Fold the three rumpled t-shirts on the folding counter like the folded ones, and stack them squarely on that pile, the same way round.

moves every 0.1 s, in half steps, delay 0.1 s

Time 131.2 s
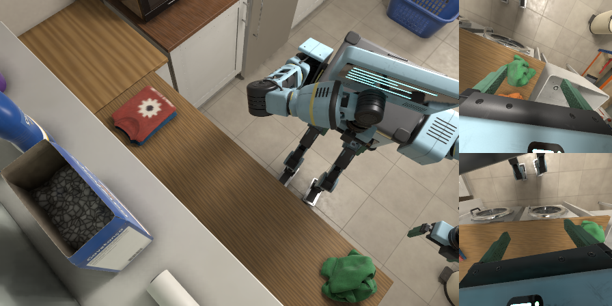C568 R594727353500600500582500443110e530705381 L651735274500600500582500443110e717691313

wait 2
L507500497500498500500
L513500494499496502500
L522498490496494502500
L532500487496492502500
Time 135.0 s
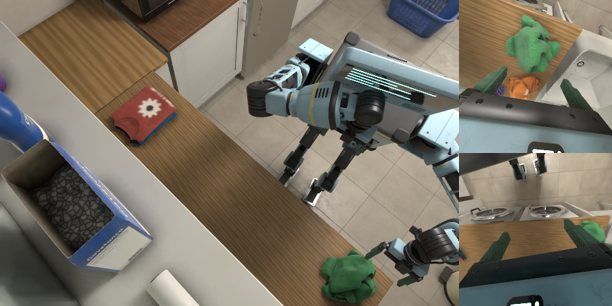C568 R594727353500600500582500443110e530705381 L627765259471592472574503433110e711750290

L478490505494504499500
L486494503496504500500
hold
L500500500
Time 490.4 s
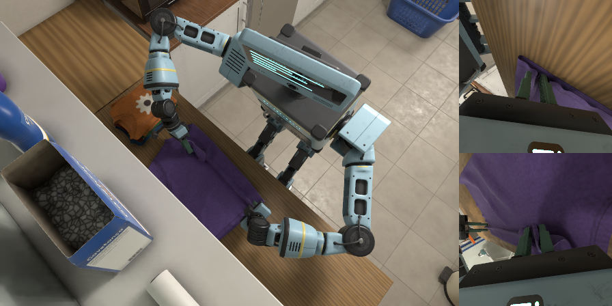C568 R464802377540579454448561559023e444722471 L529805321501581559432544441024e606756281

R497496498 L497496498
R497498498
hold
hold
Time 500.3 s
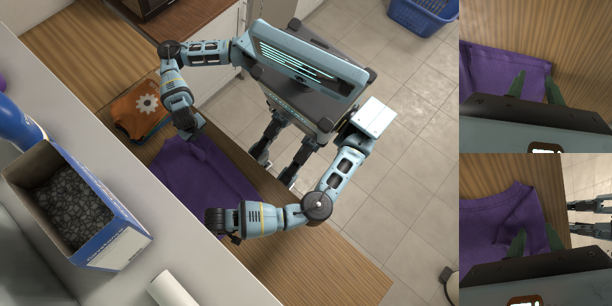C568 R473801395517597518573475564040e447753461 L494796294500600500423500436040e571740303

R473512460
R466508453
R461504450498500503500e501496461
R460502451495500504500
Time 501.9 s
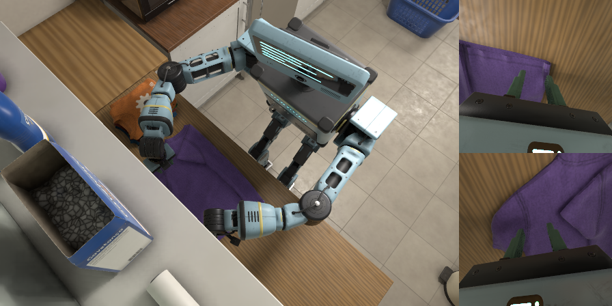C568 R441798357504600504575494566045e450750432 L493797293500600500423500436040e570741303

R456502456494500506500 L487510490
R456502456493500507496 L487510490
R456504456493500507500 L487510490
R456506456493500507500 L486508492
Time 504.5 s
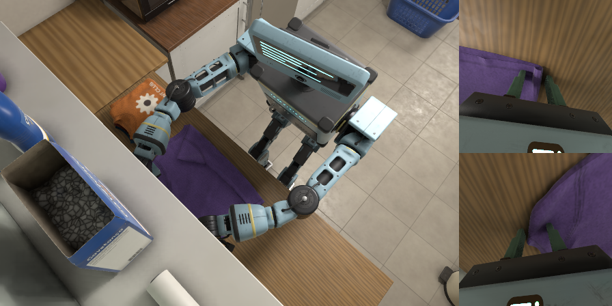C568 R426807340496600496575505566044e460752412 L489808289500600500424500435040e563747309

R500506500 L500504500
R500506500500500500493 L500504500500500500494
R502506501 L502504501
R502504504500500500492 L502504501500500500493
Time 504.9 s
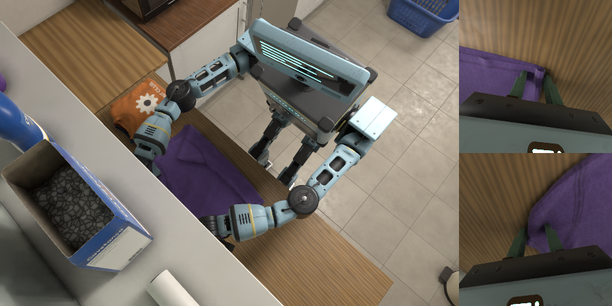C568 R426808340496600496575505566037e460752412 L489808290500600500424500435034e563747309

R502504504 L503504502
R502506504500502500490 L503504502500500500490
R503506502500500500490 L503504502500500500490
R503506502500500500493 L502504501500500500494
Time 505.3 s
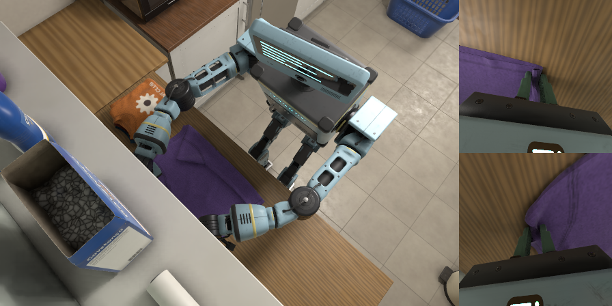C568 R426808341496600496576505565019e459752414 L490808290500600500424500435017e564747308

R503506502 L503504502
R502506504500500500495 L503504502500500500495
R504506505 L503504502
L504506500500500500495
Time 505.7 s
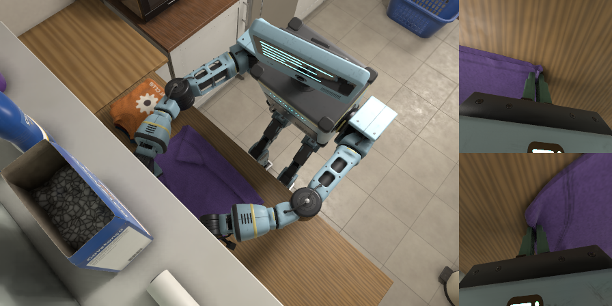C568 R427808341496600496575506565007e458753415 L491808291500600500424500435005e565747308

R503506502500500500495 L503504502
R505506503 L503504502
hold
R501506503503500499500
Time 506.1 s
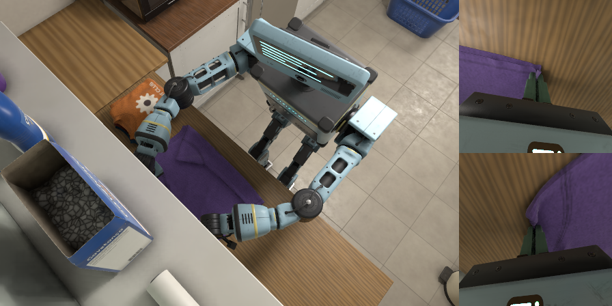C568 R428808342496600495575506565004e457753417 L491808291500600499424500435003e566747307

hold
hold
R503494502500500500500 L503498502499500502500
R506478506499500502500 L505488503495500504500
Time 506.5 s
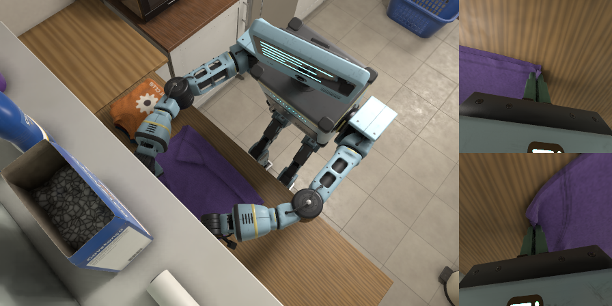C568 R428808342496600496575506565004e457753416 L491808291500600499424500435003e566747307

R511460509496498502500 L507478504493500507500
R515448514495498504500 L507470507492500509500
R520448517495500504500 L509472508492500509500
R522450518495500504500 L511474509493500507500
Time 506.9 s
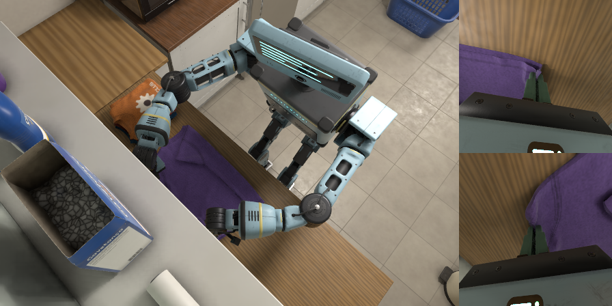C568 R430799345494600493575509566003e454751422 L493803292495600494424492435003e572745302

R525452520494500506500 L513480510493500507500
R527454524494500506500 L514482511493500507500
R531458529494500506500 L516484512494500506500
R536466529494500506500e487486544 L516486512494500506500
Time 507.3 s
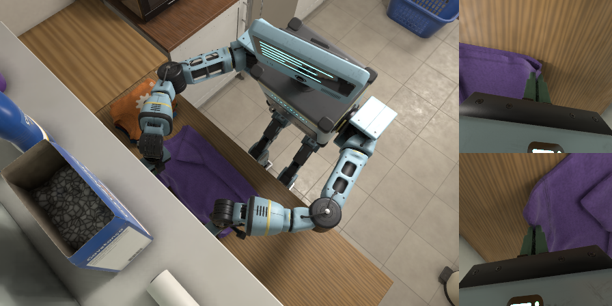C568 R436788350489599489574515565003e451748430 L495799295489599488425484436003e578742298

R539474531493500507500 L515492514493500507500
R541480533492498509500 L517494515492500509500
R544484535492500509500 L521496515492500509500
R544488535491500506500 L520496517492500509500e527490486
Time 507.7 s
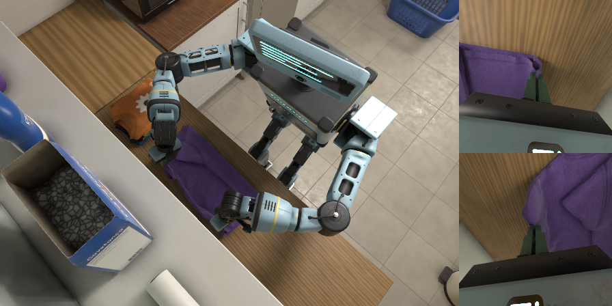C568 R444783357483597483573524564003e448746440 L499797298483597483426476437003e583741295

R543496534491500506500 L520500517493500507500
R542506535493500507500 L520502517491500506500
R542516535493500507500 L520506517491500506500
R543524534493500507500 L521510515492500509500
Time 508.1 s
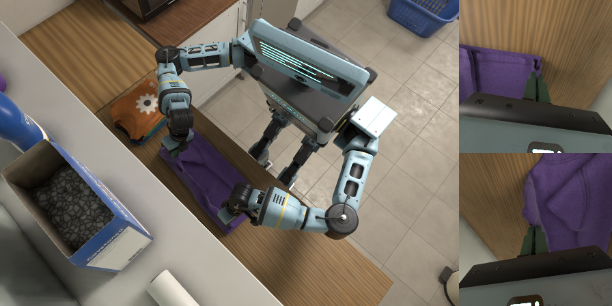C568 R454783364478595477571532562003e447747449 L503797302478595477427468439003e589740293

R539528531493500507500 L521514515493500507500
R536530529493500507500 L519516514493500507500
R534534528493500507500e503512530 L516516512493500507500
R533540527494500506500 L515518514494500506500
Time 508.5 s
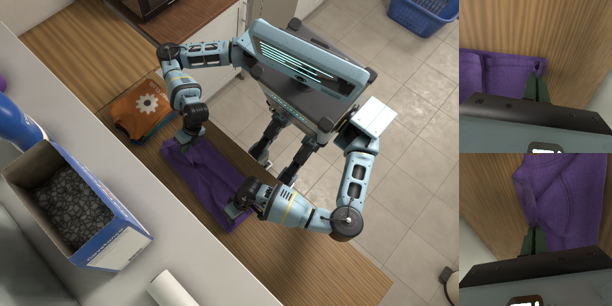C568 R462789371472592472570540560003e446751456 L507800305472592471430460441003e593741291

R531542526494498506500 L515518514494500506500
R528546522495498504500 L514520511494500506500
R521538515495500504500 L509514508495500504500
R514528511496500502500 L506510506496500502500
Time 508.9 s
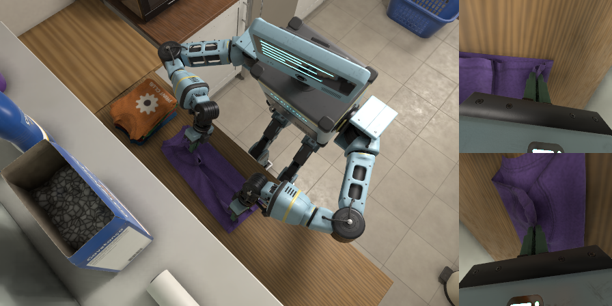C568 R468798377469589467568545559003e447755461 L510803308469589467431455443003e595743290

R508514505 L503506502
R502506501499500502500
hold
R500500500 L500500500
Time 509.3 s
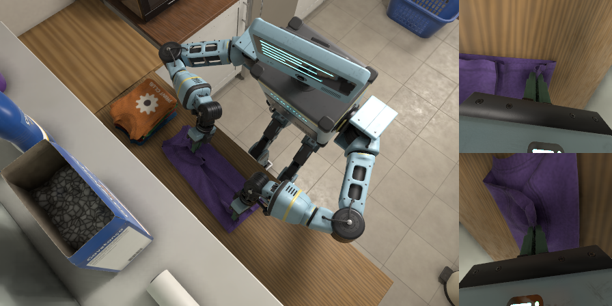C568 R469801378468588466567546558003e448757462 L511805308468589466432454443003e596744290

hold
Re496510495 Le500510496
R497500498
R493502493
R487498487
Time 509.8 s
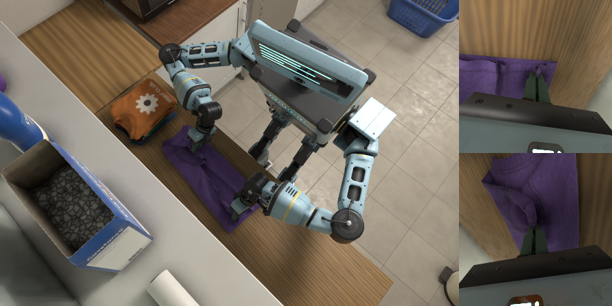C568 R469801378468589466567546558003e447759462 L511805308469589466431454443003e595746290

R487504490500500500515 L500504500500500500515
R492502495500500500505 L500502500500500500506
R498498499500500500503 L502498501500500500509
L502494504
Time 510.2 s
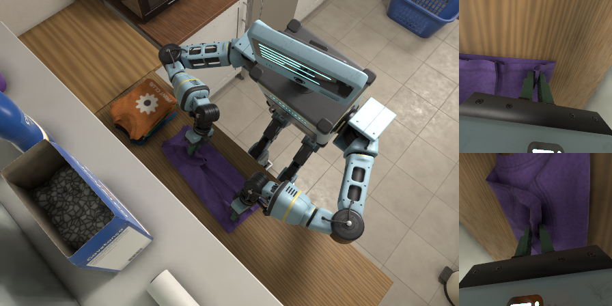C568 R467801375468589466567546558010e447758461 L511805308468589466432454443007e595745290

R502496501500500500511 L501494503500500500512
L502496501
R501498503 L502498501
R501498503 L502498501
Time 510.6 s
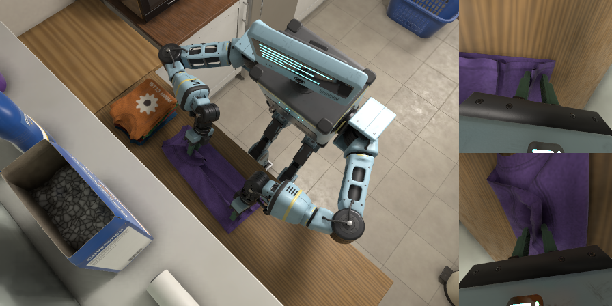C568 R467800376468589466567546558024e447758461 L511804309468589466432454443022e596745290

R502498501
hold
hold
R504490505502500497500 L503490502503500499505
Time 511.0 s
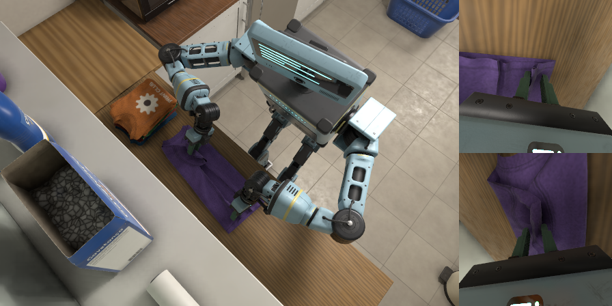C568 R468800376468589466567546558024e447758461 L512803309468589466432454443022e596745290

R511480512506500494500 L510480506504500498500
R516476517509500494500 L516472512506500494500
R519478523511502490496 L520472517510496492503
R516486527512502489500 L520476517513488494500
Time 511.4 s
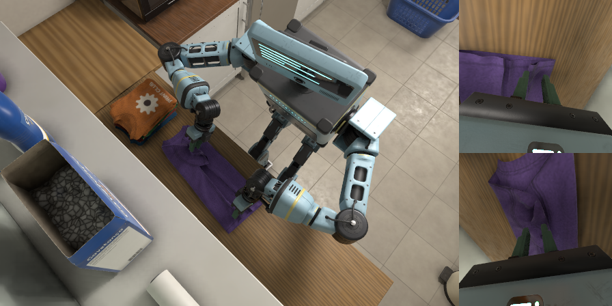C568 R470796379472591471569541560024e447756461 L514799311471591469431458442030e597743289

R514496527512500489493 L520482517517478496503
R511500528512500489500 L519486519517474496500
R507500530509500489500 L519490519517474496500
R503500525508500491500 L515494514514480497500
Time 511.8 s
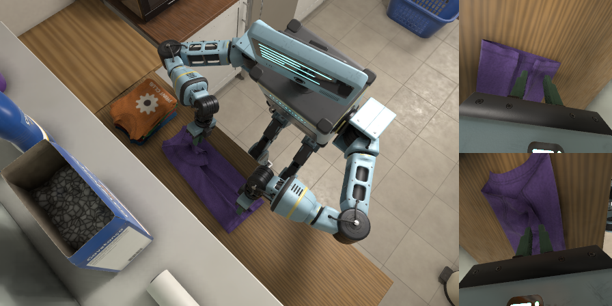C568 R473795385479596479572529563014e447754462 L518795315478595476440467427033e597741289

R503502518507500493500 L511498509510486499500
R502500508 L507500504504492500500
R501500503501500498503 L503502502501496498504
L500500500
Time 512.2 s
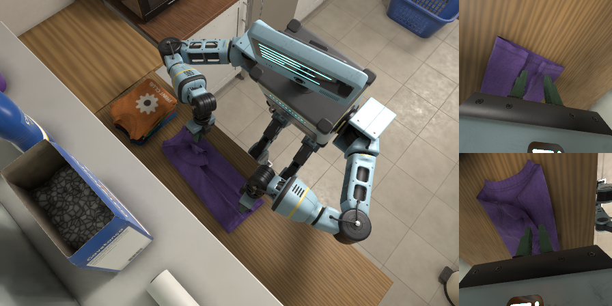C568 R473795388484597482573524564014e447754465 L520794317480596480447472420033e598742289

R499502502500500500495 L498500499500500500497
hold
R500500500 L500500500
hold
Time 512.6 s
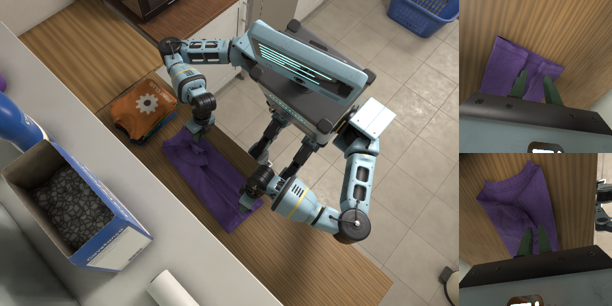C568 R473795388484597482573524564011e447754466 L520794317481596480447473420034e598742289

hold
R496506502503500499500
R491512506504500498500
R486518508505500496503
R485522509505500496496
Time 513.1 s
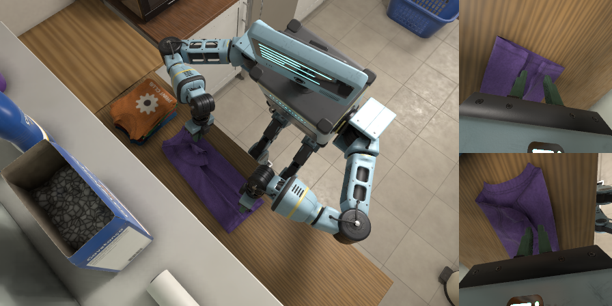C568 R472797389485598484574522564011e447754466 L520794317481596480447473420034e598742289

R486524510506500494500
R489526510506500494500
R493526507506500494500
R499526506505500496500
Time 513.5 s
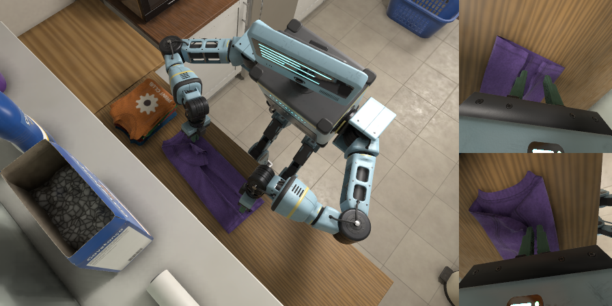C568 R469802391489599489574516565005e448756469 L520794317481596480447473420034e598742289

R504522509504500498500
R510516514502500497500
R519508519503500495500
R524504522507500493500
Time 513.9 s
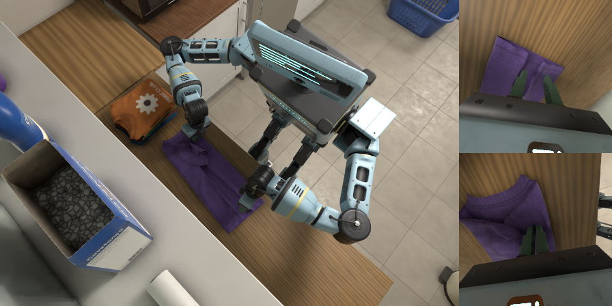C568 R470806394492599491575512565005e448757470 L520794317481596480447473420034e598742289

R523496516506500494500
R519490507504500498500
R517482499e496488488
R514476492501500498500
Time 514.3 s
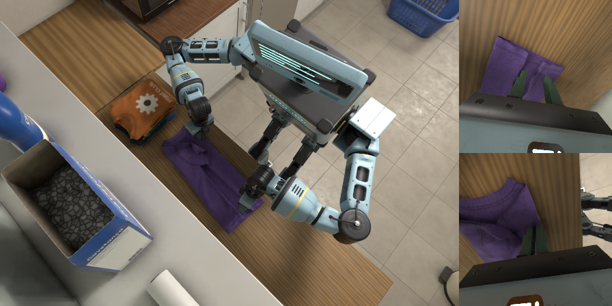C568 R475805396495600495575508566005e448757470 L520794317481596480447473420034e598742289

R512474489
R510476487
R508478484
R505480480500500500504
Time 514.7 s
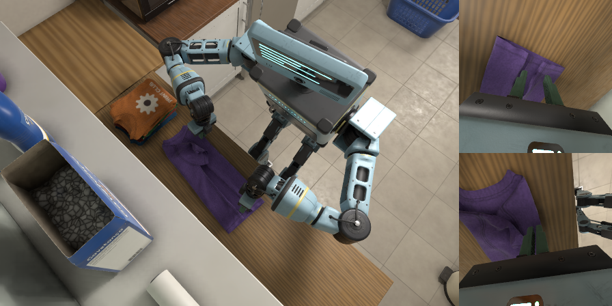C568 R477800394495600495575507566005e447755466 L520794317481596480447473420034e598742289

R505480477
R504482474
R502486478
R502490482
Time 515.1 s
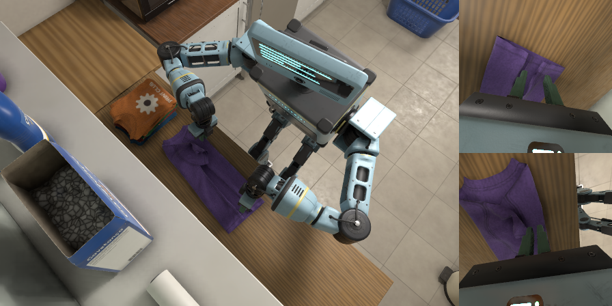C568 R479796389495600495575507566008e447754460 L520794317481596480447473420034e598742289

R501494491
hold
hold
hold
R497498489502492501500 L503500502502496501500
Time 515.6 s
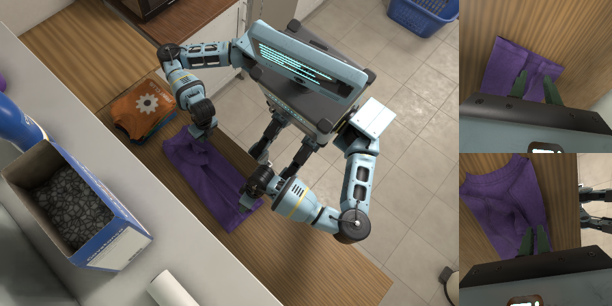C568 R479795387495600495575507566008e446754457 L520794317481596480447473420034e598742289

R494494475502486501504 L508500505503488502504
R492490460501478503500 L515498510506480501500
R492486448500472504504 L519498512506476501500e506494499
R495486443500468504500 L519498512505474503500
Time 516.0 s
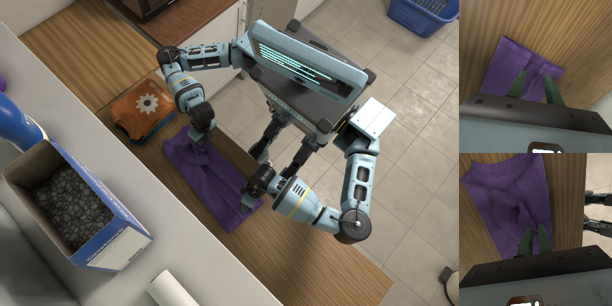C568 R478793383495600495568507573012e447753453 L522794318481596481454474415038e599742289

R496490441501468503500 L519498512507472504500
R499492441501468503500 L519500512508472503500
R501492442500468504505 L516500512508474503503
R503494443500468504500 L516500512506474501500
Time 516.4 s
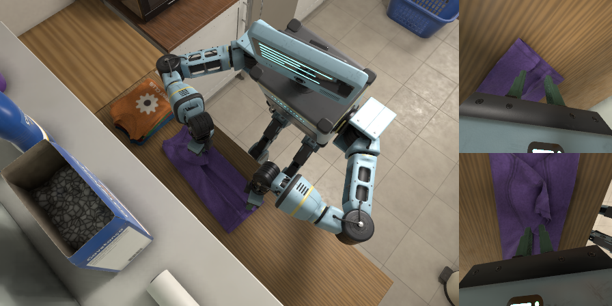C568 R477791370493600494549508587015e448752441 L526794320483597482473477406038e600742288

R504496441501470503500 L514500511506472501500
R506498440501470503500 L513500510508472503497
R510498443500468504505 L513500510508474503500
R513498442500468504500 L511500512508474503500
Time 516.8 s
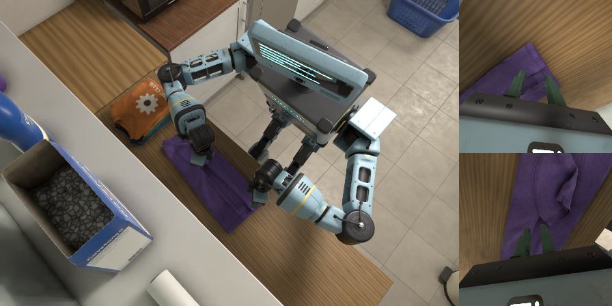C568 R478790357493600493527508596020e451751430 L529794323484597483493482402038e601743288

R512500444500468504500e518488452 L509500512508472503500
R512500444500468504500 L508500510505474503500
R515500441500470504505 L506500509503476502500e498496499
R520504442502470504500 L506502509503476502505
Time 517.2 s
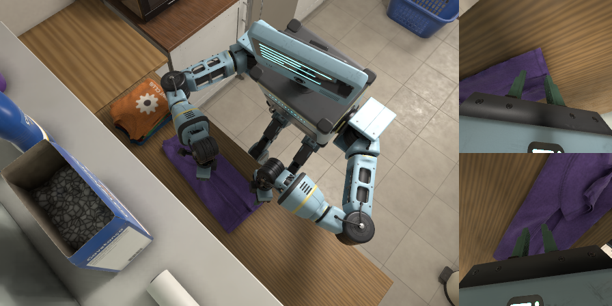C568 R481790345491599492503509600025e455749419 L531794325485598485513487402038e601744288

R521506443501468506503 L506502509505478503500
R524504439500468504500 L506502509505478503497
R525508440500470504500 L506506509504476500500
R531512439501468506500 L505506508504476500500
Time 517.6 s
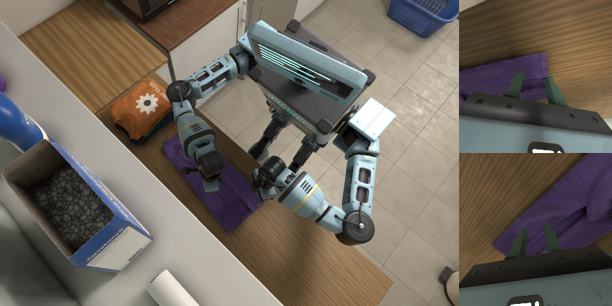C568 R486791332490599491479507598033e462748408 L532794327486598486531491405040e601744288

R534512438501468506505 L503506507505478503500
R535514437501470506500 L504508509505478503500
R537516436501470506503e552492450 L504508509503476502500
R538518439501468506500 L500508507503476502505
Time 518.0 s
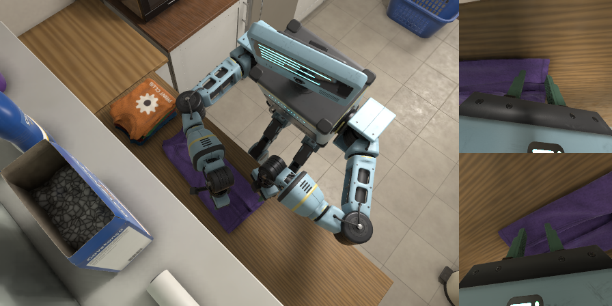C568 R493794319489599490457505590038e472748396 L533796329487598487547494412040e601746288

R538516439500470504500 L500508507503478502500
R533516450501476503500 L500508504503482502497
R525510464501482503500 L500504504503488502500
R513506480499490502500 L499502502502494501500
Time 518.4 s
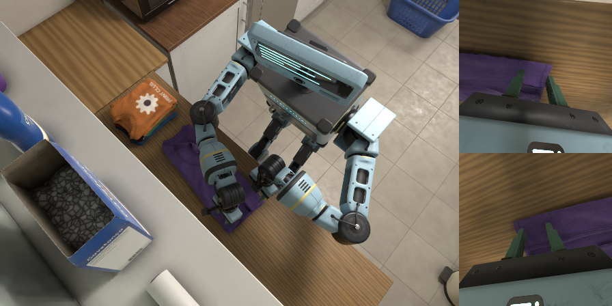C568 R501797307488599489438502579041e484747386 L534797330488598487561497421042e600748289

R504502493497498501504
hold
R499500502500500500500
R500500500500500500497
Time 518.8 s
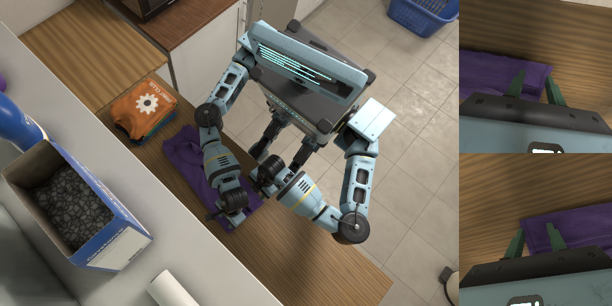C568 R503798304488598487435502576045e487747385 L533798331488598487563498422042e600748289

R500500500500500500500
hold
hold
R500506500 L500508500
R500514500 L498516499
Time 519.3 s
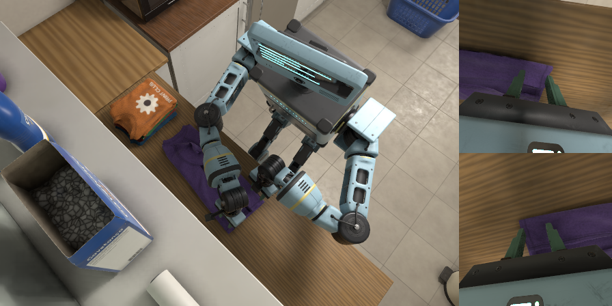C568 R503798304488598487435502576042e487748385 L533798331488598487563498422042e600748289

R498524499 L497526498
R498528499 L495530497
R497526501 L497528498501498498500
R499518502 L498520499
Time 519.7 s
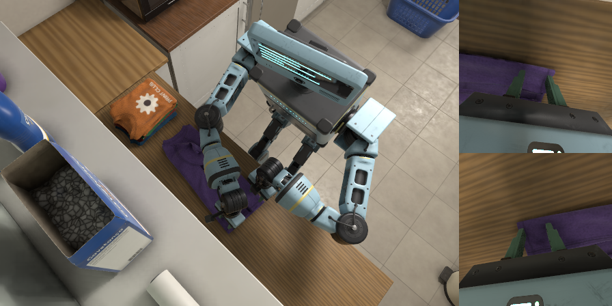C568 R502803304488598488435502576042e487750385 L533803330488598487563498422042e600751289

R499510502 L500510500
L500504500
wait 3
R500502500 L500502500
R500504500 L500504500
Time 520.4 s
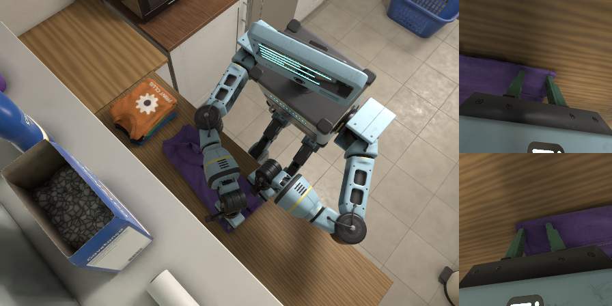C568 R502805304488598487435502576042e487751385 L533805330488599488564498423042e599753289

R498506499 L501504498
R499506497 L499504497
R501506498 L498506499
R500506500500500500490 L498506499500500500490
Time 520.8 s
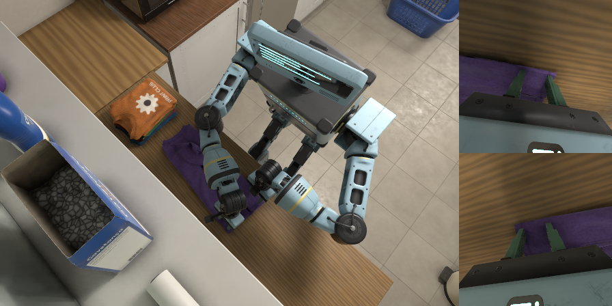C568 R502806304488598488435502576042e487752385 L533806330488599488564498423042e600753289

R497506501500500500490 L499504502500500500490
R496504502500500500490 L498504503500500500490
R496504502 L496504502
R496506502500500500490 L496504502500500500490
